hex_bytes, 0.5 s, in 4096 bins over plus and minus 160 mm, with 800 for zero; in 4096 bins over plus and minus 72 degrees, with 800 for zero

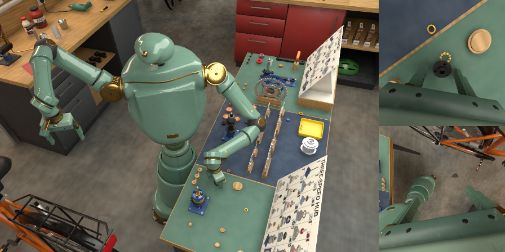R -565 874 773, 0 100 0, -99 0 -14, 110. L 48 1278 798, 13 99 5, 36 0 -93, 60. Base. Camera 2143, -6 73 68, 100 8 0

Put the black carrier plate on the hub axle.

800800800800800800000802801805800800800A98800800800
